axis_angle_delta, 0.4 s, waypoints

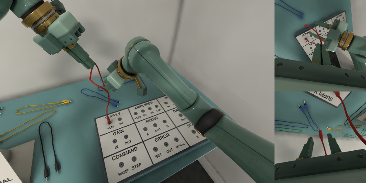R 557 53 206, 35 53 -77, -83 56 0, 40. L 521 93 330, 5 -47 -88, -34 -84 42, 2. Base. Head -7 45. Camera 200 -10 524, 70 -9 -71, -12 -99 0

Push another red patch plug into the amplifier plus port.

right position: 1.6 2.4 -2.3; rotation: 0.70 -0.71 -0.10 1.3
left position: -0.1 0.0 0.1; rotation: -0.87 -0.48 -0.15 0.1; gripper: 0.0
base: 0.0 0.0 0.0
